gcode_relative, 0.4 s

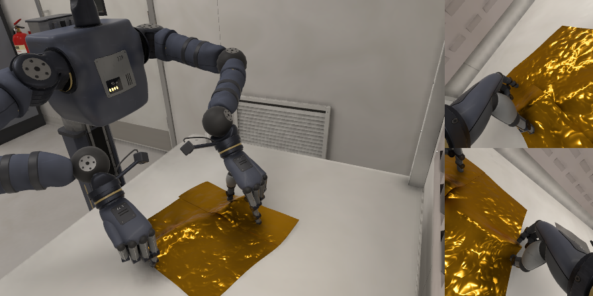R 476 -346 865, 1 0 -100, 97 -26 1, 18, tips 15 23 124, 16 69 125, 6 44 70, -10 40 61, -21 39 56. L 598 -125 865, 1 -1 -100, -92 40 -1, 67, tips 15 13 123, 15 -96 126, 6 -44 74, -10 -40 66, -21 -39 60. Camera 884 -657 1381, -46 74 -49, 87 49 -8

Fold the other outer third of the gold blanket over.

T1 G91 G1 X0.4 Y0.4 Z2.2 A0.0 B0.0 C0.0 S27.9
T1 M100 (thumb) -0.1 -3.0 0.3
T1 M100 (index) 0.9 0.3 0.2
T1 M100 (ring) 0.1 -0.5 1.3
T1 M100 (little) -0.2 -0.1 -0.2
T2 G91 G1 X0.4 Y-0.8 Z1.8 A-0.3 B-0.5 C-0.1 S67.3
T2 M100 (index) 0.9 -2.0 -0.3
